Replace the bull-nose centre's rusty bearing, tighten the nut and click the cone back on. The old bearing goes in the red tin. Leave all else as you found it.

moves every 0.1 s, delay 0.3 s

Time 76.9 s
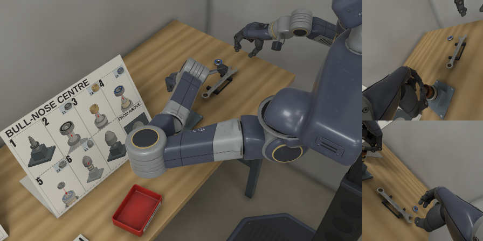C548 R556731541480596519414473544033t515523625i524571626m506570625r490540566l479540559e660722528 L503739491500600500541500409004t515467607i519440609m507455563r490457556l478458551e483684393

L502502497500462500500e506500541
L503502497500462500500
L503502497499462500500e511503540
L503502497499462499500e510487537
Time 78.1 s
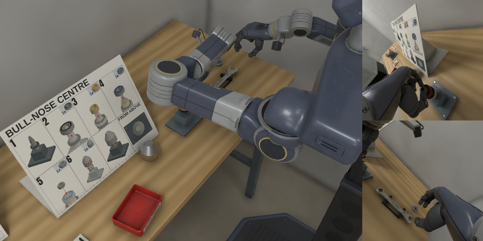C548 R556731541480596519414473544033t515523625i524571626m506570625r490540566l479540559e660722528 L503739490499600500580501560004t516467607i519440609m507455563r490457556l478458551e495668440

L502502499500495499500
hold
L502502499500499500500
hold
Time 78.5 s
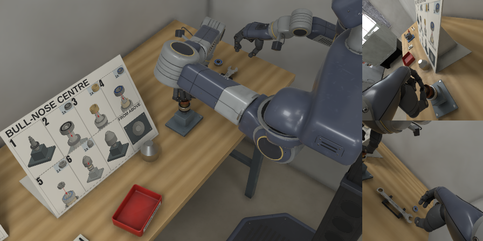C548 R556731541480596519414473544033t515523625i524571626m506570625r490540566l479540559e660722528 L503739490500600500558500581004t516467607i519440609m507455563r490457556l478458551e498664443

hold
L500500499500500500500
hold
hold
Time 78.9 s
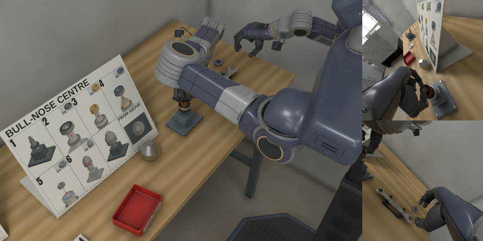C548 R556731541480596519414473544033t515523625i524571626m506570625r490540566l479540559e660722528 L503739490500600500558501581004t516467607i519440609m507455563r490457556l478458551e498664444

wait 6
L501501499501510499500t504487493i502514492e502488499
L501502498501521499500t500499499i500502499
L501502498500531500500t499501500i500499500e499484492
L500501498499539500500t498503500i500497500
L500500498500543500500t498505501i500497500
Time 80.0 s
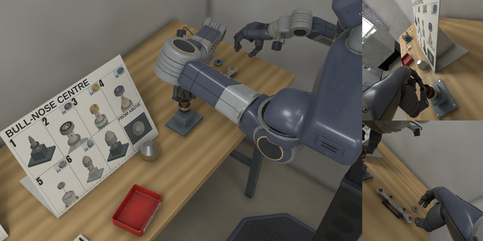C548 R556731541480596519414473544033t515523625i524571626m506570625r490540566l479540559e660722528 L503739490500600501570499572004t518467607i518440609m507455563r490457556l478458551e498660442

L500499498500543500500t499507501i500493499m500501502r500501502l500501501
L500499498500543500500t500506499i499492498m500501506r500502504l500501504
L499499499501543500500t501502499i499495499m500501508r500503505l500501503e488488468
L499499499501542500500i499499499m500501507r500501506l501501505
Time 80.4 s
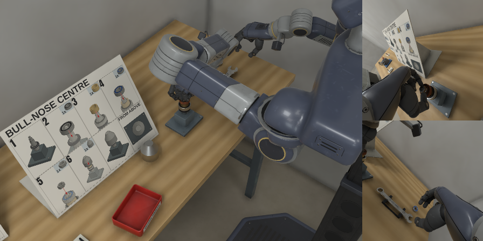C548 R556731541480596519414473544033t515523625i524571626m506570625r490540566l479540559e660722528 L503740490500600500599500517012t516473608i518435609m507456563r490457556l478459551e495654434

L500499499500542500500m500500505
L500499499500543500500i500501500m500500503r500499503l500500503e484509454
L499499499501542500500i500501500m500499502r500500502l500500502
L499500499501540499500r500500502
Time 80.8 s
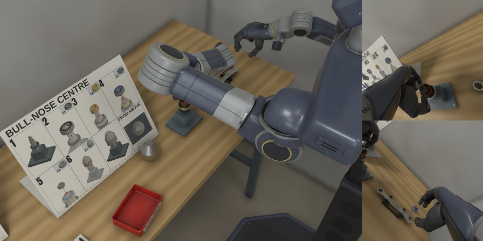C548 R556731541480596519414473544033t515523625i524571626m506570625r490540566l479540559e660722528 L503739490500600499588500453016t516475607i517430608m507457572r490459563l478460556e490650419

L499500499500538499500e495506465
L499499500500534500500r500501501l501500501e496509472
L499499500501529500500e496514478
L500499500501528499500
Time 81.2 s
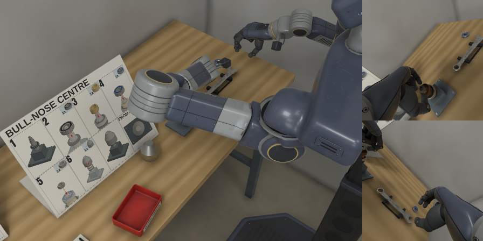C548 R556731541480596519414473544033t515523625i524571626m506570625r490540566l479540559e660722528 L503740490500600499544499410016t517475607i517431608m507456574r490459565l478460558e486653402

L500500500500527499500l500501501
L500500500500527500500e494529489
L501499500501527501500e493549488
L501499500501530500500e494559493
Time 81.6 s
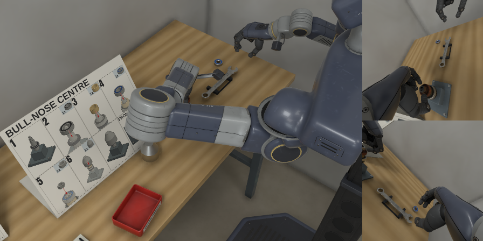C548 R556731541480596519414473544033t515523625i524571626m506570625r490540566l479540559e660722528 L503739490500600499502499400016t517475607i517431608m507456574r490460566l479461559e485657394

L500500499500536500500
L501501499500540500500
L502501500500542500500
L502500500500543501500e501511536
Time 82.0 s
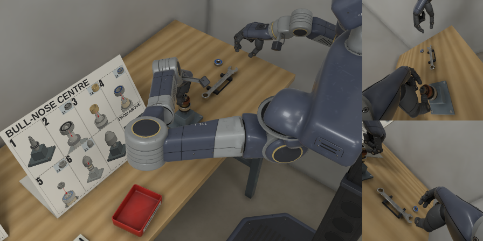C548 R556731541480596519414473544033t515523625i524571626m506570625r490540566l479540559e660722528 L503739491500600500463500407016t517475607i517431608m507456574r490460566l479461560e483674391

L502500500500543501500
L502500500500543500500e505500544
L502501499500543500500
L501500498500540501500e509491541
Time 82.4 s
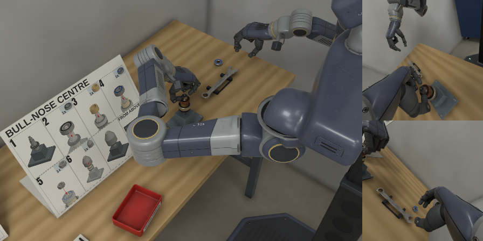C548 R556731541480596519414473544033t515523625i524571626m506570625r490540566l479540559e660722528 L503739491500600500415500447016t517475607i517431608m507456574r490460566l479461560e483686401

L501500498500533501500
L501499499500523501500e508493525
Re500502501
hold
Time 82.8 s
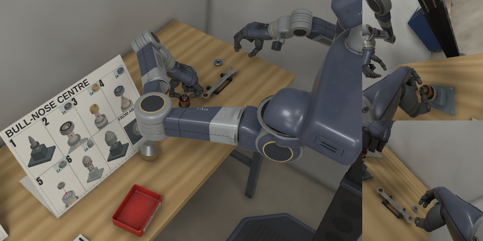C548 R556731541480596519414473544033t515523625i524571626m506570625r490540566l479540559e660722528 L504740491500600500401500512016t517475607i517431608m507456574r490460566l479461560e486684423

L500500498500500500500
hold
hold
Lt501495500i501505500
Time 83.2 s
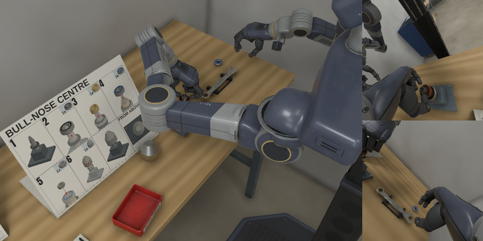C548 R556731541480596519414473544033t515523625i524571626m506570625r490540566l479540559e660722528 L504740491500600500402500521016t517475607i517431608m507456574r490460566l479461560e487683425

hold
Li501505500
Li500505500
Lt500503500i500505500
Li501505500
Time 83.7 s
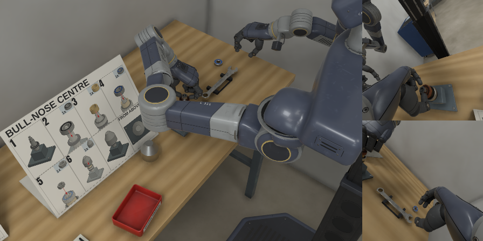C548 R556731541480596519414473544033t515523625i524571626m506570625r490540566l479540559e660722528 L504740491500600500402500521010t517471607i518436608m507456574r490460566l479461560e487683425

Li501505500
Lt500498499i500501499
Lt501491497i501507496m500500499r500499499l500499498
Lt502483492i503514490m500500497r500500497l501500497
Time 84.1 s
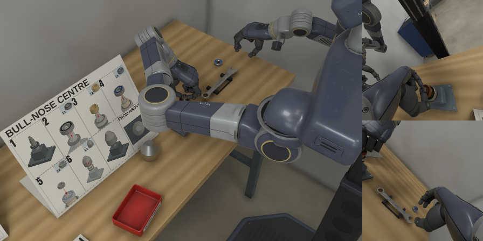C548 R556731541480596519414473544033t515523625i524571626m506570625r490540566l479540559e660722528 L504740491500600500402500521009t517472607i518440608m507456574r490460566l479461560e487683425

Lt503477488i505520485l501500497
Lm500500497r500500497l501499497
L500500499500497500500t503477487i505523484m500500497r500500497l501500497
L500500499500489500500t503477486m500500497r500500497l500500498e497500490
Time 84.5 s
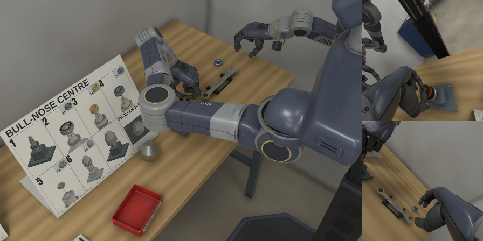C548 R556731541480596519414473544033t515523625i524571626m506570625r490540566l479540559e660722528 L504740491500600500402500521005t518470606i518441608m507456573r490460565l479461558e487683425

L500501499500478500500i505524483m500500497r500500497l500500498
L500501499500469500500e491501472
L499501499500463500500m500500497r500499497l500499498
L499501499500461500500
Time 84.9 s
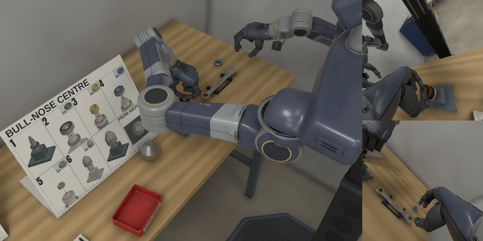C548 R556731541480596519414473544033t515523625i524571626m506570625r490540566l479540559e660722527 L504739491500600500400500509004t516468607i519441609m507456568r490460560l479461555e486684421

L499501499500461500500m500500497l500499498e495499462
L499501498500460500500i505524482m500499498r499499499
L499501498500460500500
L499501498500461500500e500484471
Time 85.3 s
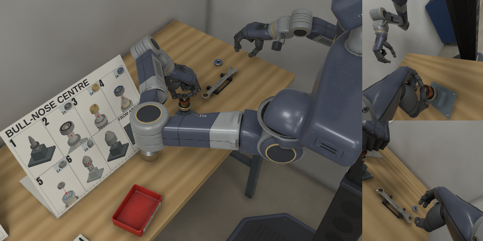C548 R556731541480596519414473544033t515523625i524571626m506570625r490540566l479540559e660723528 L503739491500600500410500456004t516468607i519441609m507456565r490459557l479460552e483684405

L499501498500462500500i505523483m500500499r500499499l500499499
L499501498500464501500e501466486
L500501497500466501500e504451500
L500501497500469500500
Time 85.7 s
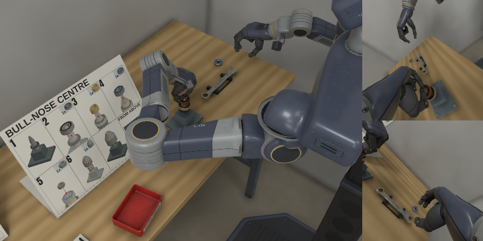C548 R556731541480596519414473544033t515523625i524571626m506570625r490540566l479540559e660722527 L503739491500600499450500413005t516468607i518441609m507455563r490459557l478459551e483677393

L500501497500472500500
L501502497499472500500e502487509
L501502496499469500500e496515504
L501502496500466500500e495521509
